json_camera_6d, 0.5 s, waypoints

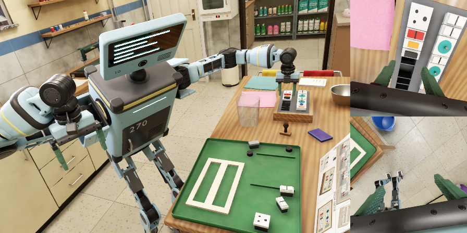R -264 113 763, 16 86 48, -77 41 -49, 110. L 603 -126 1409, 17 86 49, 90 7 -44, 58. Base. Camera 757, -16 -86 -48
{"right": {"position": [-0.264, 0.113, 0.763], "rotation": [0.616, 0.292, -0.731, -0.771, 0.410, -0.487], "gripper": 0.110}, "left": {"position": [0.603, -0.126, 1.409], "rotation": [0.407, -0.512, 0.757, 0.897, 0.068, -0.436], "gripper": 0.058}, "base": [0.000, 0.000, 0.000]}

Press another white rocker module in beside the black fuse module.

{"right": {"position": [-0.264, 0.113, 0.762], "rotation": [0.616, 0.292, -0.731, -0.771, 0.410, -0.486], "gripper": 0.110}, "left": {"position": [0.511, -0.036, 1.258], "rotation": [0.381, -0.505, 0.774, 0.909, 0.052, -0.413], "gripper": 0.058}, "base": [0.000, 0.000, 0.000]}
